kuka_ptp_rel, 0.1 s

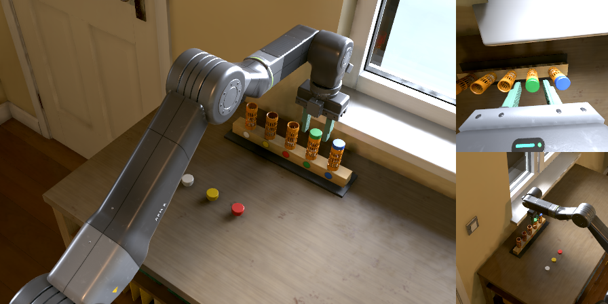R joints -1 65 32 0 84 0, 783 -58 127, 0 0 -100, 1 -100 0, 45. Torso joints 455. Base. Camera -86 -402 940, 59 40 -70, 59 -81 3

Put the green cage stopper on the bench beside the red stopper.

GRIP(40.5)
